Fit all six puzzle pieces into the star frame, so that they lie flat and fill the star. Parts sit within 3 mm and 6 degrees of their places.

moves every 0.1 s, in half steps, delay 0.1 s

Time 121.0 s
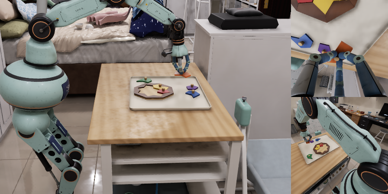C524 R550654683514599502514496599008t500484646i506503645m488507646e465552668

R475496475496492501500
R473498474496490501500
R473498474498488500500
R470498472498488500500
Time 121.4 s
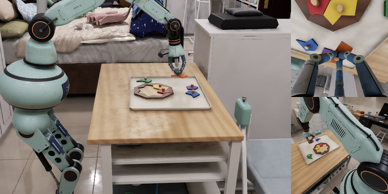C524 R544653677514599501507498600008t500484646i506503645m488507646e462545665

R470498472496490501500
R470498471496490501500
R469500469496488501500
R469500469496486501500
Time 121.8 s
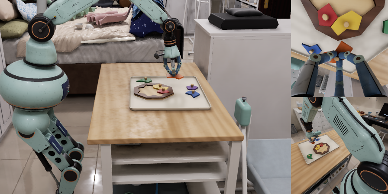C524 R537653671514599500498500600008t500484646i506503645m488507646e459540662

R467500467496486501500
R466500465496486501500
R464502466496486501500
R463502466496486501500
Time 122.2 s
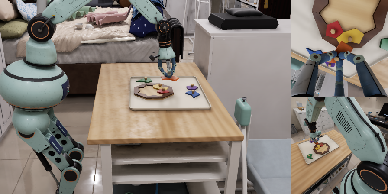C524 R530653664514599499487503599008t500484646i506503645m488507646e455534659

R462502462494486501500
R461504460494486501500
R462506462496488501500
R461506460496488501500
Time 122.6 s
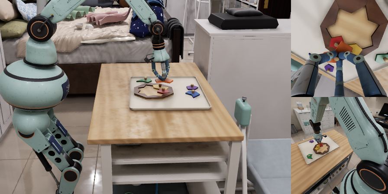C524 R521654655514599497477506597008t500484646i506503645m488507646e452530656

R459508461496488501500i498500499m509489493
R462512462498490500500
R467516467498492500500
R473516474498494500500
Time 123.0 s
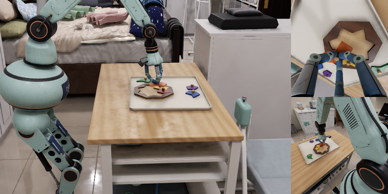C524 R513657647514599496470508595008t500484646i506503645m488507645e450527652

R482520484498496500500
R492522494
R497524497
R500520498
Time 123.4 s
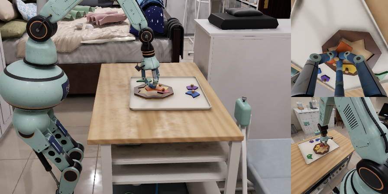C524 R511661645514599496468509594008t500484646i506503645m488507645e451529651

R500518500500498500500
R500514502
R498508500500500500500
hold
